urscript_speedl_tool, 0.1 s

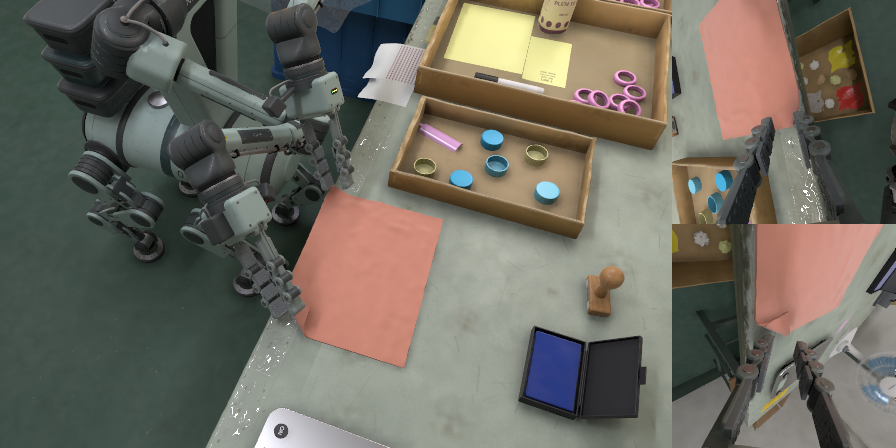R -72 711 392, 46 63 -62, 65 -72 -24, 28. L 0 708 622, 27 82 -51, -83 47 31, 27. Camera 1500, 0 80 60, 100 0 0

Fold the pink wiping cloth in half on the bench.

speedl(in_tool([-0.034, 0.082, -0.062, 0.28, 0.31, -0.11]), a=5) # right
rq_move(194) # right
speedl(in_tool([0.020, -0.068, -0.046, -0.64, 0.21, -0.29]), a=5) # left
rq_move(196) # left
